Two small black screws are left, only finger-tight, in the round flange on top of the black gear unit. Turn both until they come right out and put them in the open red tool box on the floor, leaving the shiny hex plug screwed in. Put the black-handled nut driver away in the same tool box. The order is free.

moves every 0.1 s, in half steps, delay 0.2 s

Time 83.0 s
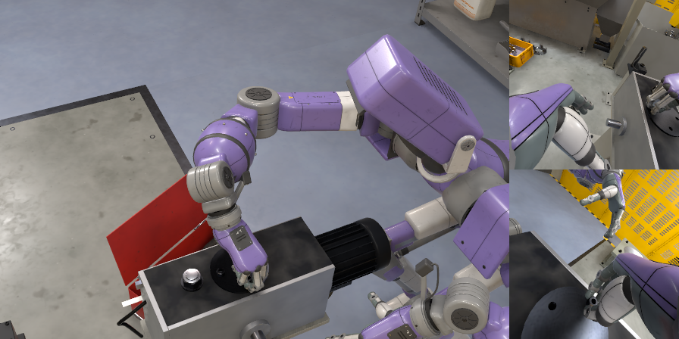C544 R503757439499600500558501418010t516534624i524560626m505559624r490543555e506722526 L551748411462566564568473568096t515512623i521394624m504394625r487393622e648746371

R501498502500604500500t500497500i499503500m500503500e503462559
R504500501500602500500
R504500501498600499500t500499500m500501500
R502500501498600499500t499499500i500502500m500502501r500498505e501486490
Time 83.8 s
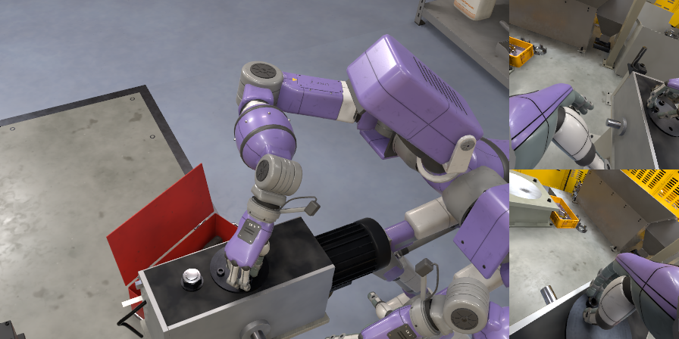C544 R504757439501600500428501431019t515530624i523565626m505563625r490541560e507713531 L551748411462566564568473568096t515512623i521394624m504394625r487393622e648746371

R501500498502606501500t500499500r500499504e515476406
R501500498502606501500e522476402
R501500498502608501500
R502502499502608499500e536474406
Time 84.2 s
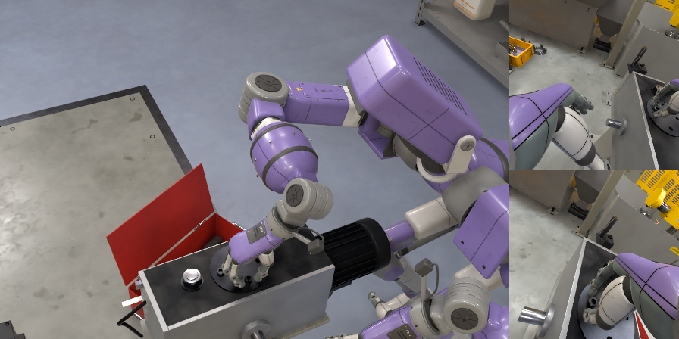C544 R504757439501600499400501500019t515530624i523564625m506564625r490540566e510707513 L551748411462567564568473568096t515512623i521394624m504394625r487393622e648746371

R502502499502610499500e542468412
R500498500502608501500e544472421
R500500500502608501500e545482426
R501498498500604500500e547480432
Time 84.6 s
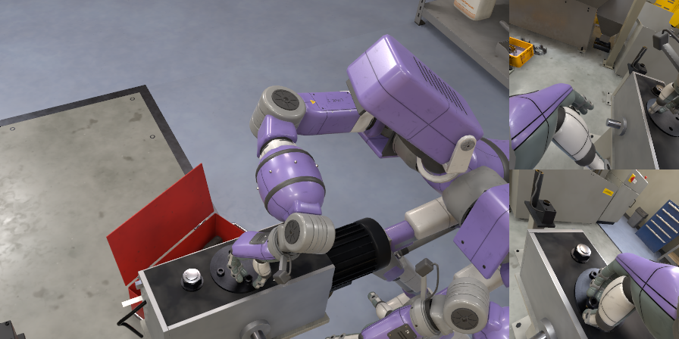C544 R504757438501600499422501563019t515529624i523564625m506564625r490540566e515704499 L551748411462567564568473568096t515512623i521394624m504394625r487393622e648746371

R501498498500570500500e536482456
R501498498500532500500
hold
hold
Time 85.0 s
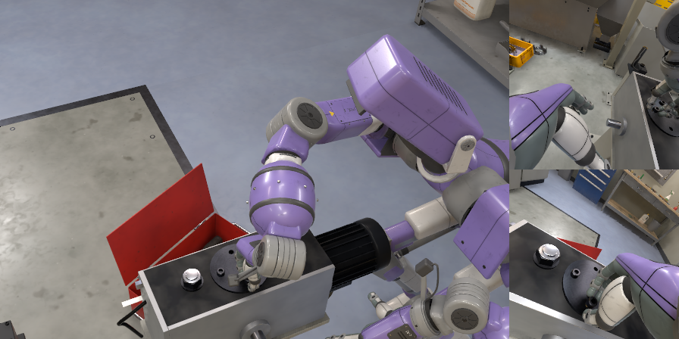C544 R504757438500600499472501596019t515529624i523564625m506564625r490540566e525699486 L551748411462567564568473568096t515512623i521394624m504394625r487393622e648746371

R500500500500496500500t500501500m500499500
R500500500500492500500t500504500i501497500m500495500
R500500500500480500500e490504514
R500500500500464500500t500504500i500497500m500495500
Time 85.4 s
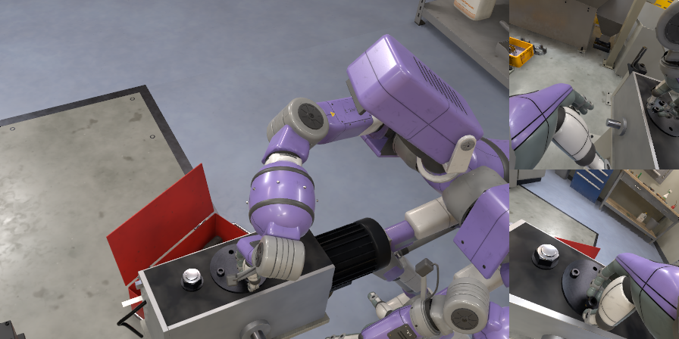C544 R504757438500600500471500596019t515530624i523564625m506563625r490540566e525699486 L551748411462566564568473568096t515512623i521394624m504394625r487393622e648746371

R499500502500436500500t500503500i500496500m500499500
R499500502500412500500t500503501
R499500502500398500500t500504499i499499500m500497499
R500500500500394500500t501516494i498494498m499491496r500501498
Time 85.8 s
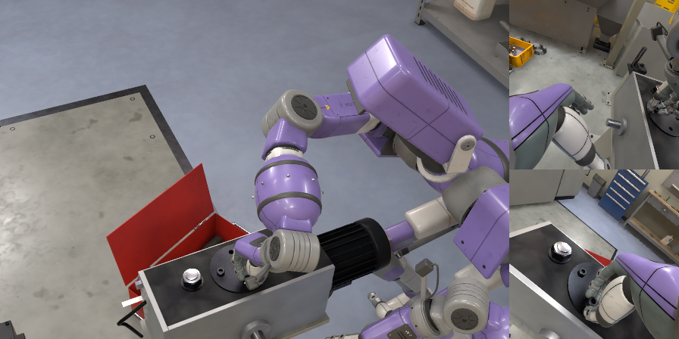C544 R504757438500600500433500574011t515534625i524560625m506560626r490540566e521697493 L551748411462566564568473568096t515512623i521394624m504394625r487393622e648746371

R501500502500394500500t502523490i498491496m499487494r500500497e464502585
R501500502501396498500t501519492m499490495r500500497e456534591
R499498502501396498500t501518493i499491497m500490496r500500497e454560599
R498498501498396499500r500500497e462574593
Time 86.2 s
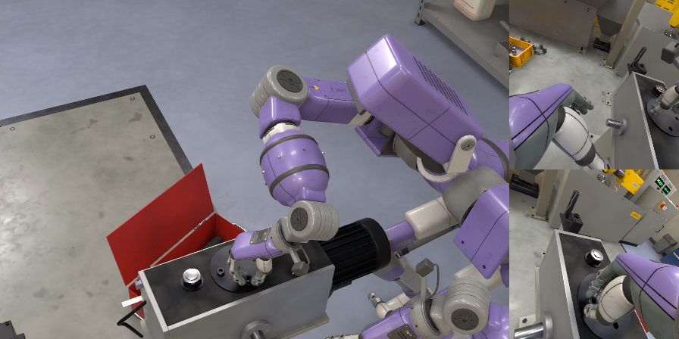C544 R504757439501600501400501506007t517537623i524559625m506557625r490540563e513698510 L551748411462566564568473568096t515512623i521394624m504394625r487393622e648746371

R498498501498394499500t500518493i498490497r500500497
R498498499500394500500t500517493i498491497r500500497
R498498499500396500500t499516494i498493497m499491496r500501497
R498498499501394498500t499515495i499494498m499492497
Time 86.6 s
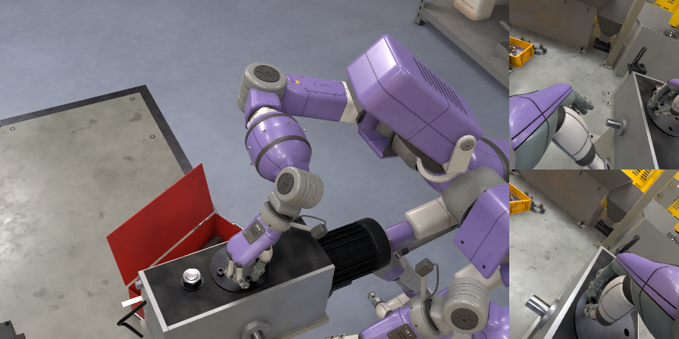C544 R504757439500600501423501436007t516536624i523559625m506557625r490540560e507710529 L551748411462566564568473568096t515512623i521394624m504394625r487393622e648746371

R498498499501396498500t499514495r500501498e498526535
R498498499498396499500m500493497r500501498
R498498499498398499500t498513495m500494497
R498500499501398498500t498512496i499495498r500501499
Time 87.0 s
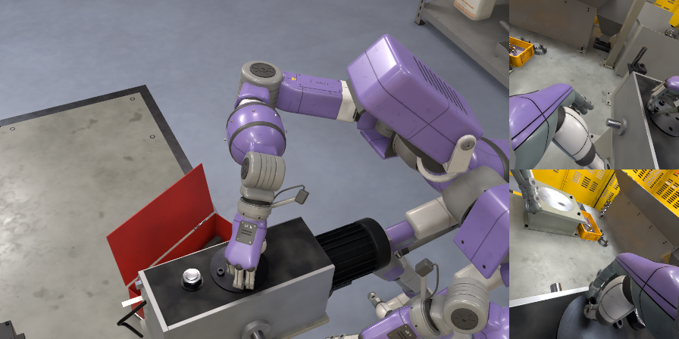C544 R503757439500600502477501403007t516536624i524559625m506557625r490542557e507715536 L551748411462566564568473568096t515512623i521394624m504394625r487393622e648746371

R499498498501398498500
R499498498500398500500
R501498498500428500500i499494498e503506440
Rt497513495
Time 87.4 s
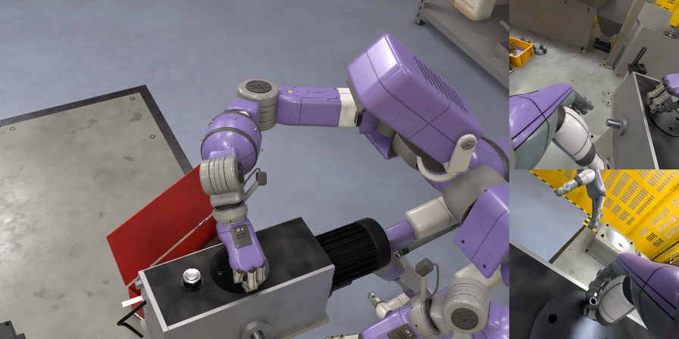C544 R503757439499600500556500417007t516536624i524559625m506557625r490543556e506723526 L551748411462567564568473568096t515512623i521394624m504394625r487393622e648746371

hold
hold
Rt499508498i499496499m500496499
R501498498502506499500t500501500i500499500m500499500
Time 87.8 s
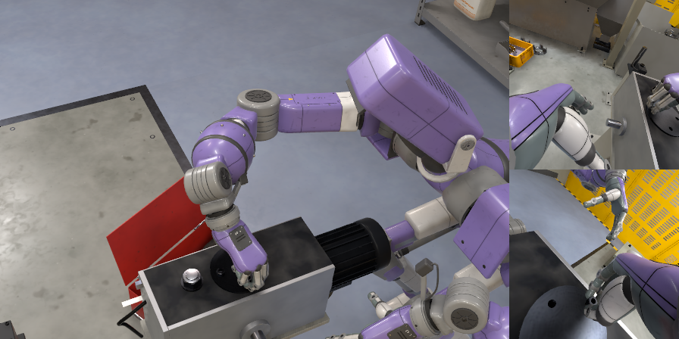C544 R503757439499600499567500426007t516536624i524559625m506557625r490543556e507723523 L551748411462566564568473568096t515512623i521394624m504394625r487393622e648746371

R501498498502518499500t500499500i500501500m500501500
R500500500502536501500t500499500i500502500m500502500
R501500502502564501500t500499500i500502500m500502500e499484554
R501502502500590500500t500498500i500503500m500503500
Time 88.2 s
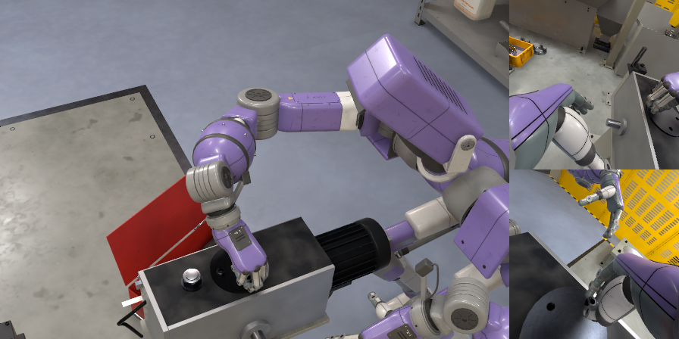C544 R503757438499600500557501418011t516533624i524561625m506558626r490543556e506723525 L551748411462566564568473568096t515512623i521394624m504394625r487393622e648746371

R503500503500600500500t500497500i500503500m500503500
R504500501498600499500i500502500m500503500
R504500499498600499500i499500500m500503500r500499504
R502500501499602498500t499499500m500503500r500499505e501480488
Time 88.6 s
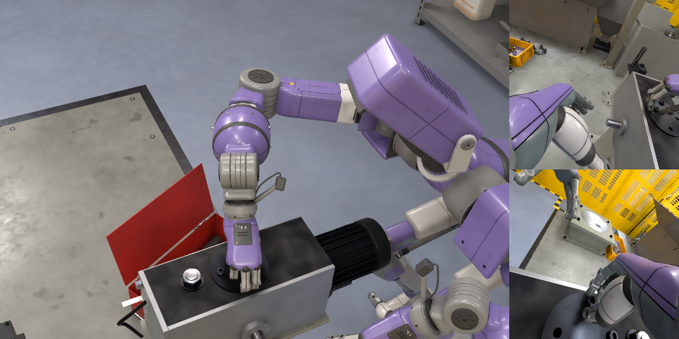C544 R503757439499600501493501400017t516531624i524564625m506562626r490543556e507717536 L551748411462566564568473568096t515512623i521394624m504394625r487393622e648746371

R502500499501604498500r500499505
R501500498500606500500t499499500i500501500r500499506
R502500499499606502500r500499505
R502500501499608502500r500499504e511474414
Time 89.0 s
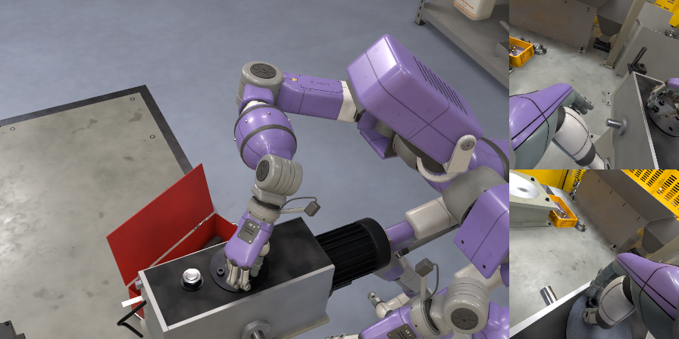C544 R504757439501600501428501431019t515530624i523564625m506564626r490541562e507712531 L551748411462566564568473568096t515512623i521394624m504394625r487393622e648746371

R501500498502608501500e518466403
R501500498502608499500
R502500499502606499500e527488402
R502502501502608499500e535474408
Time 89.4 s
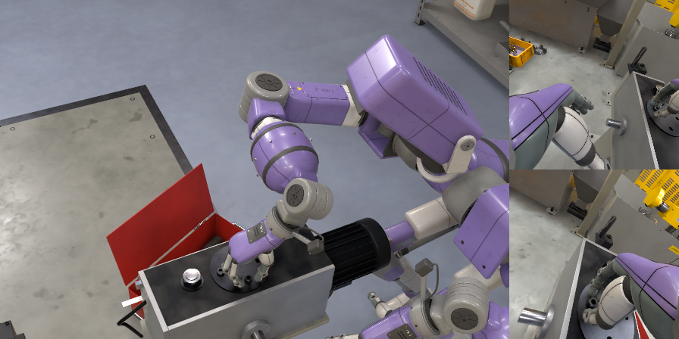C544 R504757438501600499400501500020t515530624i523565625m506564626r490540566e510707512 L551748411462567564568473568096t515512623i521394624m504394625r487393622e648746371

R502500501502608501500e542466414
R501500498502608501500e545474419
R501500498502604499500e545482426
R501498498502602501500e547482431
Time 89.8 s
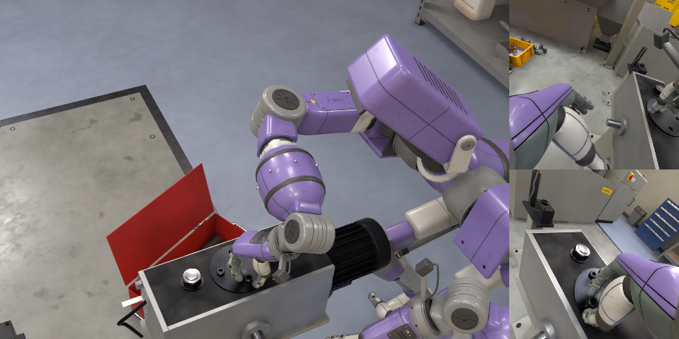C544 R504757439500600499422501563020t515530624i523565625m506564626r490540566e515703499 L551748411462567564568473568096t515512623i521394624m504394625r487393622e648746371

R501498498500570500500e534486456
R501498498500530500500
hold
R500500500
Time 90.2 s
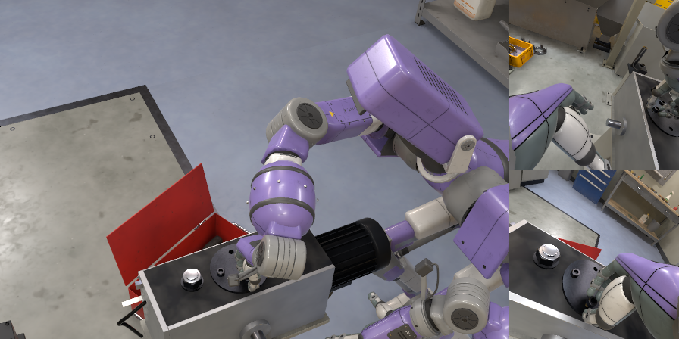C544 R504757438500600499472501596020t515530624i523565625m506564626r490540566e524700486 L551748411462567564568473568096t515512623i521394624m504394625r487393622e648746371

Rt500501500i500499500m500498500
R500502500500498500500t500505500i500496500m500494500
R499502502500496500500
R499502502500484500500t500505500i500495500m500495500
R500500500500468500500t500501500i500499500m500499499e489498517
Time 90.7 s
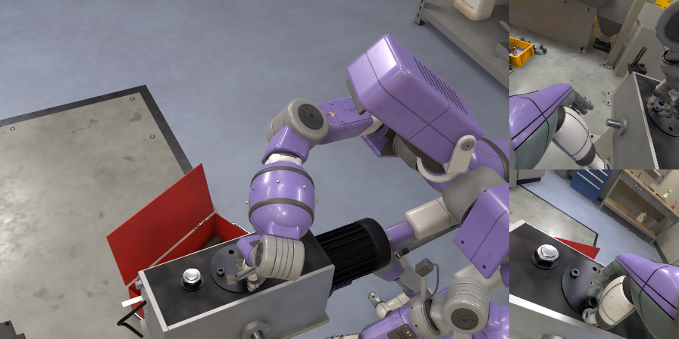C544 R504757438500600500472500596017t515531624i523563625m506562626r490540566e525700486 L551748411462566564568473568096t515512623i521394624m504394625r487393622e648746371

R500498500500442500500t500508498i500497499m500496498r500500499
R500500500500416500500t501514495i499494497m500493496r500500497
R499498502500400500500t501517494i499492497m500492496
R499498502500396500500t501517493m500492496r500500497
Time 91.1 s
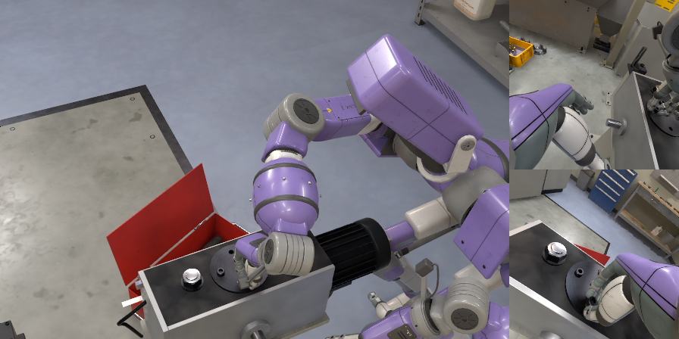C544 R504757438501600500450500586010t515535624i524561625m506559625r490540566e522699489 L551748411462566564568473568096t515512623i521394624m504394625r487393622e648746371

R499498502498396499500t501518493i498492497m500491496r500500497e464498585
R499498502498394499500e456530593
R499498502500394500500m499491496r500500497e454554599
R500498500500394500500e461566599
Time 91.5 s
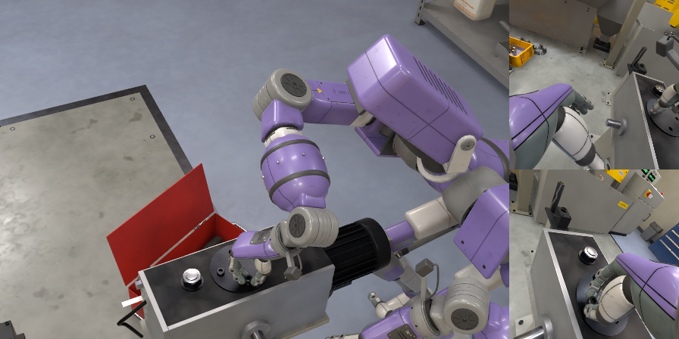C544 R504757439501600500402501521007t516536624i523559625m507558625r490540561e514697509 L551748411462566564568473568096t515512623i521394624m504394625r487393622e648746371

R498498499500396500500t500517493r500501497
R498498501500396500500
R498498501500394500500
R498498499501394498500t500518493r500501499
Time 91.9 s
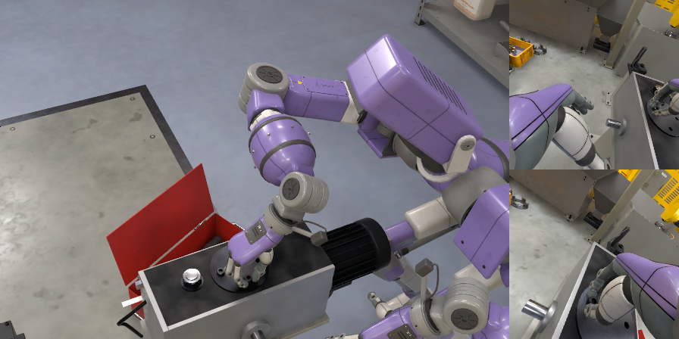C544 R504757439501600501411501455007t516536624i523559624m506557624r490540558e508707524 L551748411462566564568473568096t515512623i521394624m504394625r487393622e648746371

R498498499501398498500
R498498499499398498500r500501499
R498498499499398498500r500501499
R499498498500400500500
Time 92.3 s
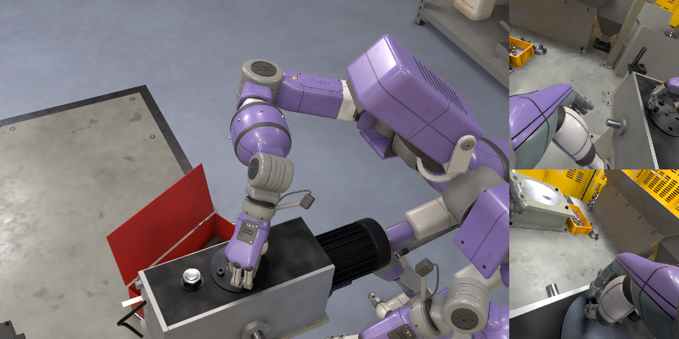C544 R503757439500600502474501403007t516536624i523559624m506557624r490542557e507716537 L551748411462566564568473568096t515512623i521394624m504394625r487393622e648746371

R499498498500398500500
R499498498501394498500e500520423
R501498498501420498500t498517493i499491497m500493497
R501498498501460498500
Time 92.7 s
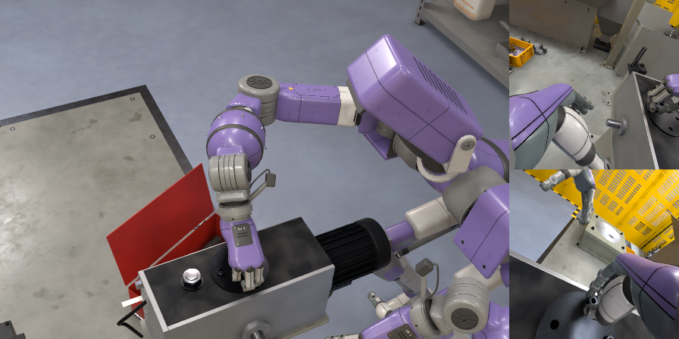C544 R503757439498600500537501407007t517536624i523560625m506557624r490543556e506722531 L551748411462566564568473568096t515512623i521394624m504394625r487393622e648746371

hold
hold
Rt497515494
R502498499502502499500t499508498i499496499m500497499
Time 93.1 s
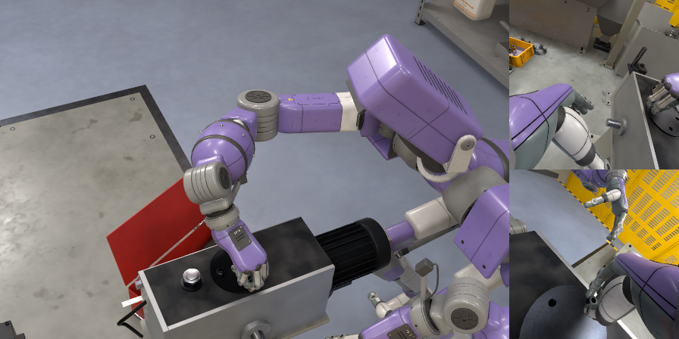C544 R503757439499600499568500426007t517537623i524560625m506557625r490543556e507723522 L551748411462567564568473568096t515512623i521394624m504394625r487393622e648746371

R502498499502506499500t501500500i500501500m500501500
R501498498502518499500t500499500
R501500498502536501500t500499500i500502500m500502500
R502500501500564500500t500499500i500502500m500502500e497482553
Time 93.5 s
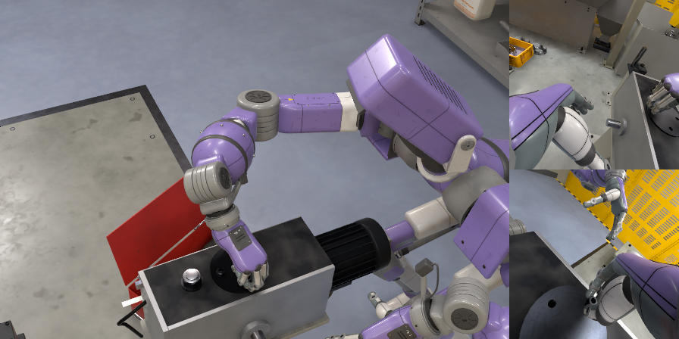C544 R503757439500600500565500424009t517535624i524561625m506558625r490543556e506723523 L551748411462566564568473568096t515512623i521394624m504394625r487393622e648746371

R503500503500590500500t500498499i500503500m500503500
R503500503500602500500i500502500
R504500501498602499500i500499500
R504500501498602499500t499498500i500499500m500503500r500499504
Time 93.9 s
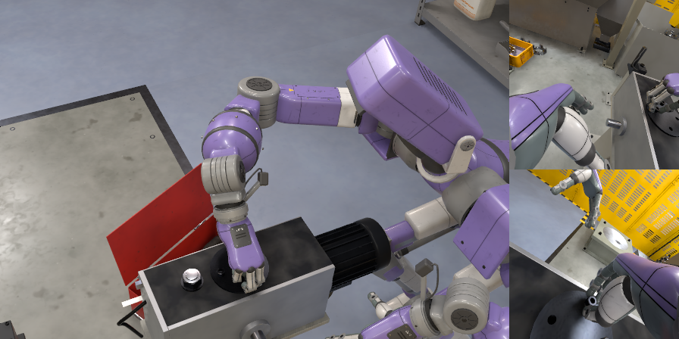C544 R503757439499600501529501404013t517533624i524563625m506560625r490543556e506720532 L551748411462566564568473568096t515512623i521394624m504394625r487393622e648746371

R502500501498600499500t499498501r500498506e501484490
R501500498498602499500t498498501i500501500r500497507
R501500498498606499500r500499505
R502498499500606500500r500500504e505470426
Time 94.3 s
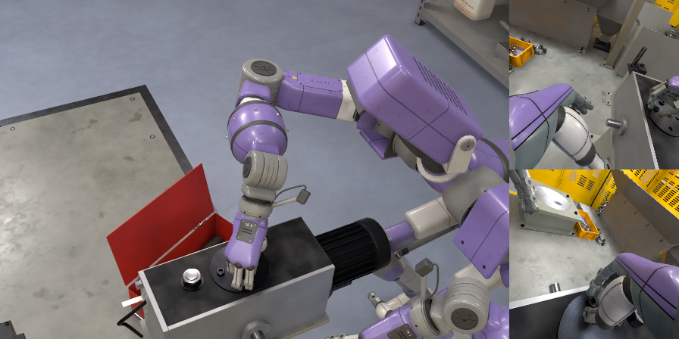C544 R504757439500600501450501414018t516531624i524563625m506564625r490541560e507714534 L551748411462566564568473568096t515512623i521394624m504394625r487393622e648746371

R502500499502606501500t500499500m501500500
R501500498502608501500e518470403
R501502498502608501500r500500501e522476402
R500500500502606499500e526488403
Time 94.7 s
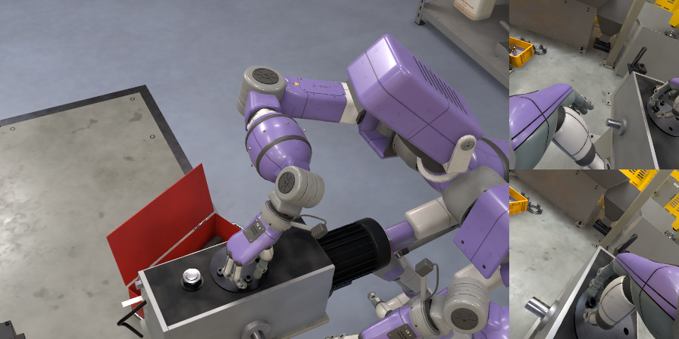C544 R504756439501600499407501462019t515530624i524564625m506564625r490540565e508710522 L551748411462566564568473568096t515512623i521394624m504394625r487393622e648746371

R502500499502608499500e536474406
R502502499502608499500e542468414
R501498498502606501500e544474421
R500500500502608501500e545482424
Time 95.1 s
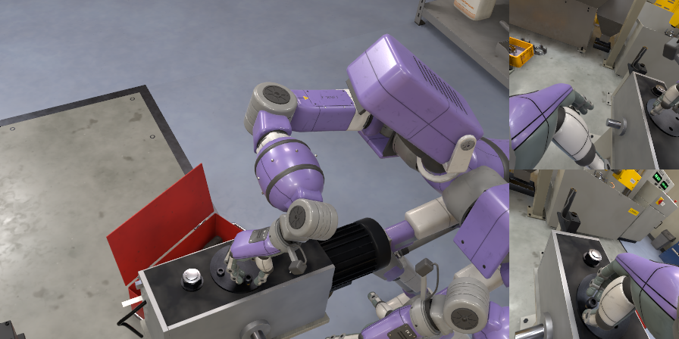C544 R504757438501600499411501546020t515529624i524564625m507564625r490540566e516703499 L551748411462567564568473568096t515512623i521394624m504394625r487393622e648746371

R501500498502604501500e549480433
R501498498500570500500e533488460
hold
R500500500500506500500
